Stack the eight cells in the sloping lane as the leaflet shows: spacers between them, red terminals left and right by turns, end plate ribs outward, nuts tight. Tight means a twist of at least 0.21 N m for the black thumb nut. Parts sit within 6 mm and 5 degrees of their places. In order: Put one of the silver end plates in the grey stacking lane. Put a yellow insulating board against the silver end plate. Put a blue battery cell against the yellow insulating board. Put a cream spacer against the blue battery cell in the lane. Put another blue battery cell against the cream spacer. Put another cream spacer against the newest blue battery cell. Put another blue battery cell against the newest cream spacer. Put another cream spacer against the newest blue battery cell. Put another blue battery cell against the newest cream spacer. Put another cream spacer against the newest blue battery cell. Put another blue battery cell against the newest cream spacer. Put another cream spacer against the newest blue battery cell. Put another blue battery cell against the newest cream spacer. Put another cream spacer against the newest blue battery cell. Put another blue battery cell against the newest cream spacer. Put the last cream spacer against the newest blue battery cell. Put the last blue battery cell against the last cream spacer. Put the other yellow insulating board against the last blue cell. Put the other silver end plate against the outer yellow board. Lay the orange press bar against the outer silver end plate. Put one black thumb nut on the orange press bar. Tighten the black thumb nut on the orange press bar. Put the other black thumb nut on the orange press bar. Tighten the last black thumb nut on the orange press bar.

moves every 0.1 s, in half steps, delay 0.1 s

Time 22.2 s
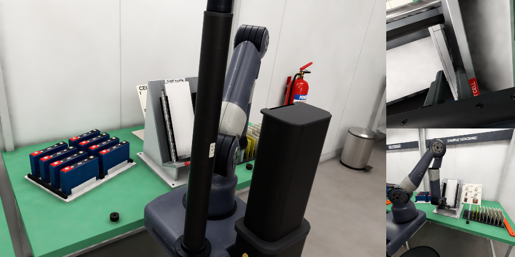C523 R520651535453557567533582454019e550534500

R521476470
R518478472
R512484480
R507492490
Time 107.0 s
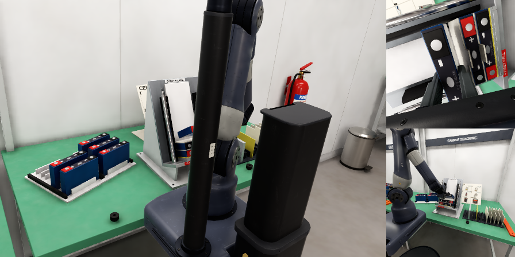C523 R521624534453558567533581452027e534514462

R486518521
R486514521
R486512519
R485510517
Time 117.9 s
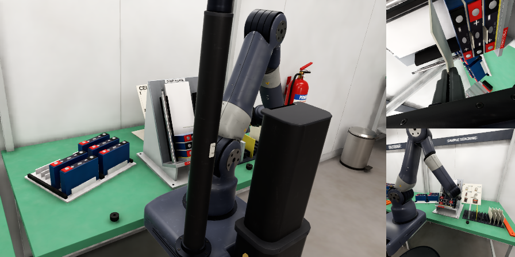C523 R529616528412536532523589461002e553522476

R484510491505494497500
hold
hold
hold
hold
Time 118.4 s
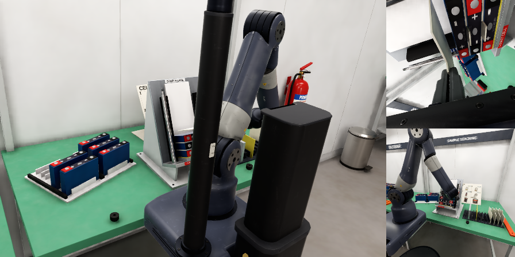C523 R526618526412536530525590465002e553522478

hold
R500500500
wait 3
R496506505
R495514511
R491522516
R488526522499502502500
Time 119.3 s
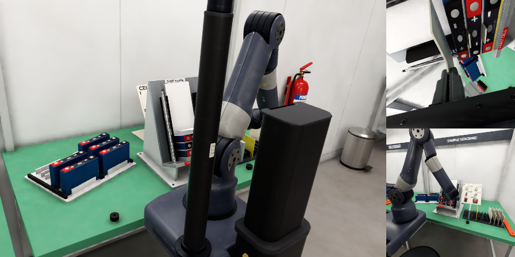C523 R525620528412536530525590465002e553523480

R485524523
R484520520
R484518520
R486516521
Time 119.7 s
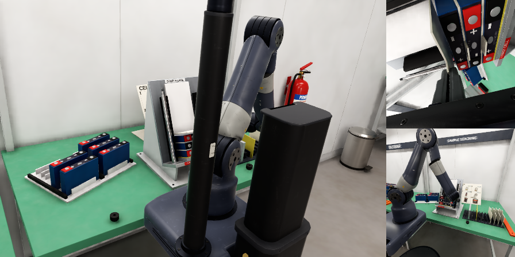C523 R522625532412536530524590464002e555527486

R486514519
R487512515
R490510512
R493506509
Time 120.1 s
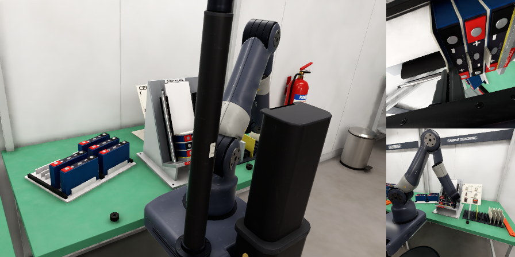C523 R520628537412536531524590464002e554529491

R497502503
hold
hold
R499500502500500500514
R499500502500500500508
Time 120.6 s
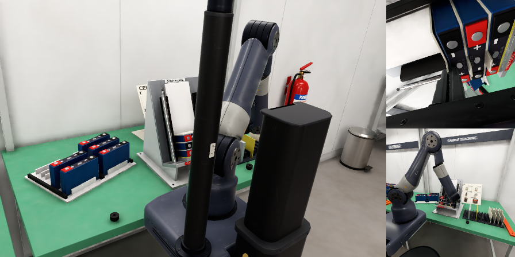C523 R519629537412536531524590465002e554530492

hold
hold
R504496495
R508492486
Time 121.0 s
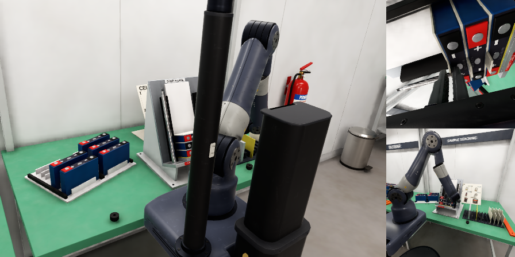C523 R519629538412536531524590465010e554530492

R515486477
R519484470
R518486472
R512490480
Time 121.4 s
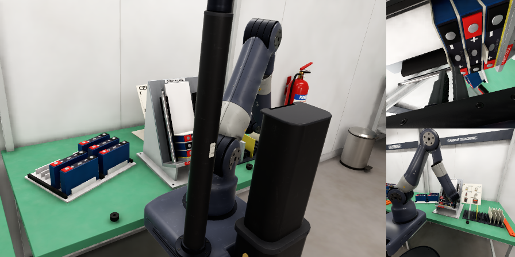C523 R522627534412536531524590465010e555528488

R505494491
R501498496
hold
hold
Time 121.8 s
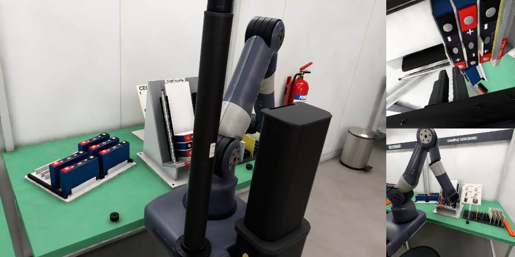C523 R524625531412536531524590465010e556527486

hold
R499498498503496497500
R498498493505490495500
R495496486510480494500
R495494482515474492500
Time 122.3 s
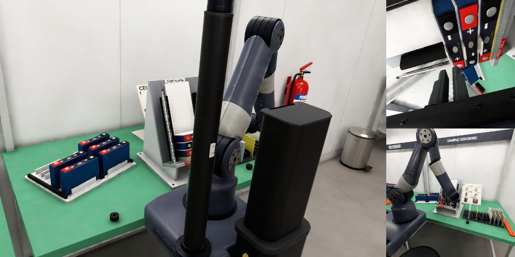C523 R523625530411537528527591467010e555527486

R489494478517472490500
R484494477517470490500
R480496476517470490500
R475494472517468490505
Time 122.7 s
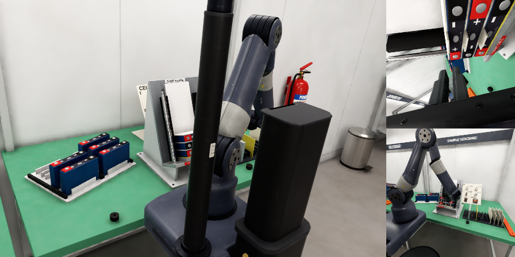C523 R521624526409540514538591485010e553525485

R469494471517468490500
R463496469519468491500
R460496470519470491500
R460496472517470492504
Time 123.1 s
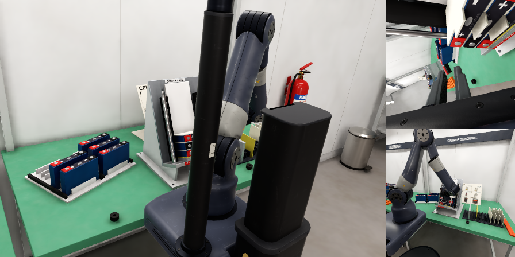C523 R515623520411546499546589508015e547523484

R456496473519468491500
R453498475519470491504
R453498475519470491500
R453498475517468492503
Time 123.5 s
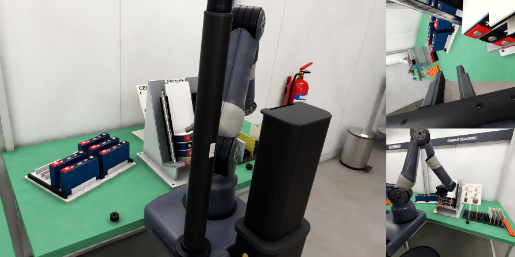C523 R505622514416553486547583530023e539520480

R453500476517468492500
R450500478519470493504
R448500477519470493500
R446500477519470493504
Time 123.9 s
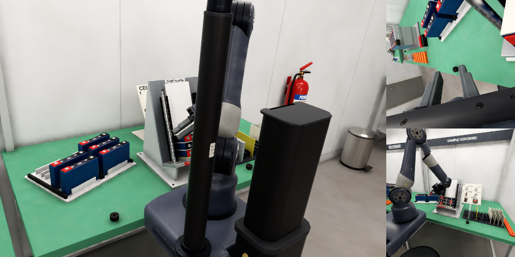C523 R495623509425560475542574552030e531517476

R448504477519470493500
R450504480519470493504
R447504483518468495500
R448504486518468495504
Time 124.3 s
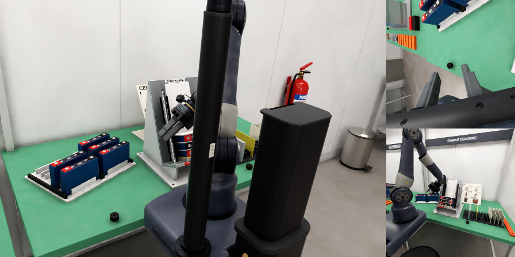C523 R483623504435569467532563571038e524516472

R449506488519468493500
R447506487518468495500
R449510490518470495500
R446512493518470495500
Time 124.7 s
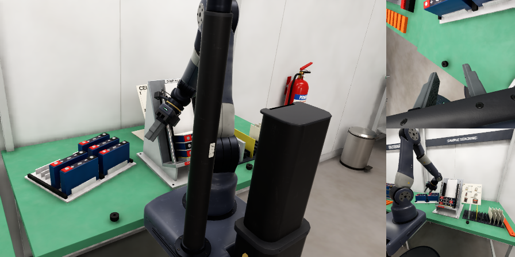C523 R472625501447576463515552584042e518516470

R443512495518468495500
R442512499518468495505
R444512501518468495500
R444512501516468496500
